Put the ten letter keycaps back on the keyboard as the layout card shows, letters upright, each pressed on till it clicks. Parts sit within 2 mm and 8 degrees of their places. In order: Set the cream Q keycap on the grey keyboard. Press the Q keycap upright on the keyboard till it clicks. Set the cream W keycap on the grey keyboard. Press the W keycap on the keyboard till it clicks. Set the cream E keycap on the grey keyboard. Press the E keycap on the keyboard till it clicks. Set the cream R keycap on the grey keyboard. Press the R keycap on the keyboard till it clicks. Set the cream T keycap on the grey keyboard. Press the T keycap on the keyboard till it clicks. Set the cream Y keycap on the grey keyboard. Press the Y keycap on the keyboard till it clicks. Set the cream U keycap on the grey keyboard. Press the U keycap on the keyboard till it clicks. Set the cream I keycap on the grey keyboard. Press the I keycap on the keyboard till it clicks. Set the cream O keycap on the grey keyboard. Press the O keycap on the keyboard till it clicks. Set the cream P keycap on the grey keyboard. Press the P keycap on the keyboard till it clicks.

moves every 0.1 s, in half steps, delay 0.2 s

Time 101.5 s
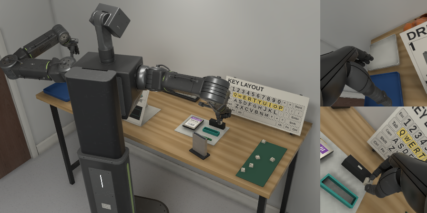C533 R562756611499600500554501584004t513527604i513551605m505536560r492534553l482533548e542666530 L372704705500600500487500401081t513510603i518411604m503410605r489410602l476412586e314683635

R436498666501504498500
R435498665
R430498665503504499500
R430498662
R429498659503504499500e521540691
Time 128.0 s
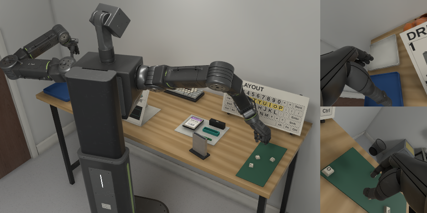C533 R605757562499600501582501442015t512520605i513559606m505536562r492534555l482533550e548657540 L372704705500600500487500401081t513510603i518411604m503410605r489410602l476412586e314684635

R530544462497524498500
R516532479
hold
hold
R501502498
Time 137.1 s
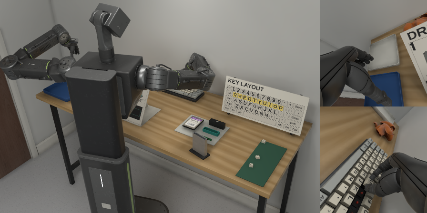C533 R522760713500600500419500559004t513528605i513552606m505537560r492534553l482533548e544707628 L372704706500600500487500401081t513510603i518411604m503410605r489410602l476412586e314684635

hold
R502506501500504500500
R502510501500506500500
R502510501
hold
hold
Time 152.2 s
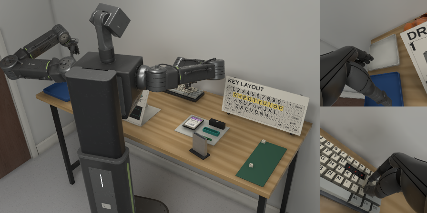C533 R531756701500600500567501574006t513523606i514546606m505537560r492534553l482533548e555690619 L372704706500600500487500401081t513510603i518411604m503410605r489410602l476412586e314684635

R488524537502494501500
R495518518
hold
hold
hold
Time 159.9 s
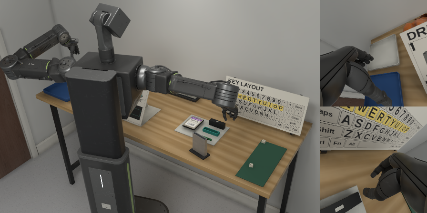C533 R578757611499600500600501496016t513519605i513559606m505537562r492534555l483533550e554680543 L372704705500600500487500401081t513510603i518411604m503410605r489410602l476412586e314684635

R619500399498564499500
R611506408498560499500
R594520426499550497500
R576534442499540497500
R552544460499528497500
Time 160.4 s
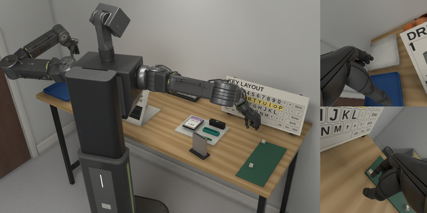C533 R601757590499600500589501454016t513519605i513559606m505537562r492534555l483533550e553676541 L372704705500600500487500401081t513510603i518411604m503410605r489410602l476412586e314683635

R533548476499518497500
R518536488
hold
hold
R498502499500500500500
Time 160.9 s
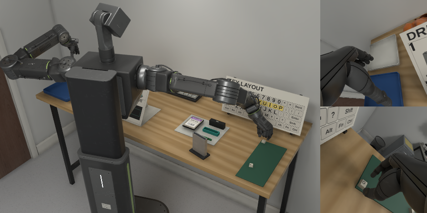C533 R612764582500600500578500438016t513519605i513559606m505537562r492534555l483533550e556678546 L372704705500600500487500401081t513510603i518411604m503410605r489410602l476412586e314683635

R498500499
hold
R498500499
R499510502
R499520502
R499524502
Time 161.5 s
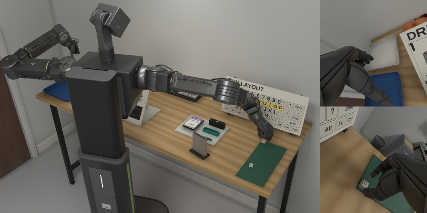C533 R612765582500600500578500437016t513519605i513559606m505537562r492534555l483533550e556678547 L372704705500600500487500401081t513510603i518411604m503410605r489410602l476412586e314683635

R499520502
R499512502
R498506499
hold
hold
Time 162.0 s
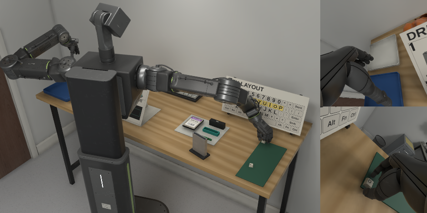C533 R612769583500600500578500437016t513519605i513559606m505537562r492534555l483533550e558679549 L372704705500600500487500401081t513510603i518411604m503410605r489410602l476412586e314683635

Ri500499499
hold
Rt500503500i500496500
R500502500t500505500
Rt500505500i500496500
Rt500505500i500493500
Rt500505500
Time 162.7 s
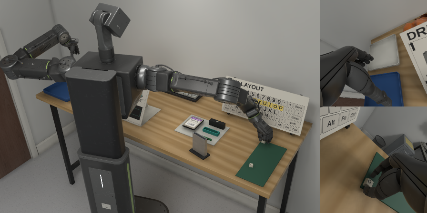C533 R612769582500600500578500437012t513523605i513558606m505537562r492534555l483533550e558679549 L372704705500600500487500401081t513510603i518411604m503410605r489410602l476412586e314683635

Rt500505500i501492500
R497504501t500505500i501490499
Rt499505500i501489499
Rt499505500i501487499
R497498501t500502499i501490498
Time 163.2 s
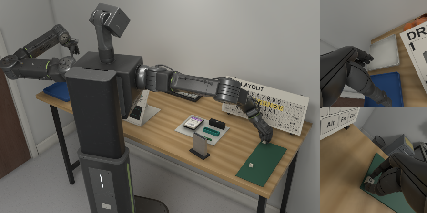C533 R613769582501600500578499437003t513530605i512556607m505537562r492534555l483533550e558679549 L372704705500600500487500401081t513510603i518411604m503410605r489410602l476412586e314683635

R497490501t501502499i502489497m500500499r500500499l500500499
R497478501r500500498
R498468499i501493498m500500498l500500498
R497470498
hold
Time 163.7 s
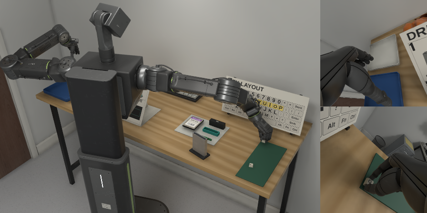C533 R612767583500600500578500437004t513527605i513551606m505537561r492534554l482533549e557679549 L372704705500600500487500401081t513510603i518411604m503410605r489410602l476412586e314683635

hold
hold
hold
hold
hold
hold
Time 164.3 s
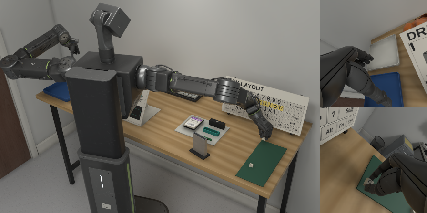C533 R612764583500600500578500437004t513527605i513551606m505537560r492534554l482533548e556678547 L372704705500600500487500401081t513510603i518411604m503410605r489410602l476412586e314683635

R497500501
hold
hold
R498498499
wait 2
R485478509500492500500
R467462524500484500500i501495498
R441452543500472500500e480492465
R417456560500460500500i501495499
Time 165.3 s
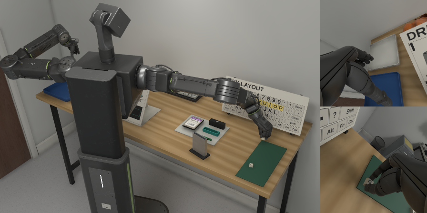C533 R611763583500600500579500439004t513527605i513551606m505537560r492534554l482533548e556678546 L372704705500600500487500401081t513510603i518411604m503410605r489410602l476412586e314683635

R395468577502448501500
R377478592502438501500
R367488604502432501500
R364492612502428501500
R367494616502426501500
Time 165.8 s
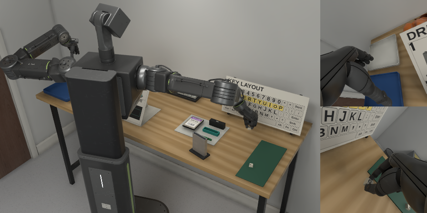C533 R594756596500600500593500464004t513528605i513551607m505537560r492534553l482533548e553676541 L372704705500600500487500401081t513510603i518411604m503410605r489410602l476412586e314684635

R369496620501426503500
R376496624501428503500
R381498630502430501500
R388500637502434501500
R394504643502438501500
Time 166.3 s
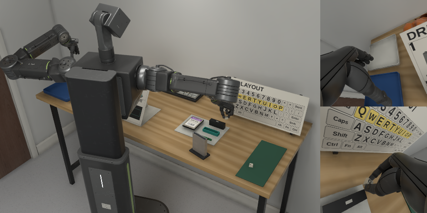C533 R570755619500600500599500511004t513528605i513551607m505537560r492534553l482533548e557677548 L372704705500600500487500401081t513510603i518411604m503410605r489410602l476412586e314684635

R402504649502446501500
R409504653502452501500e525544648
R416500658502456501500
R422496659500460500500
R427494662500462500500
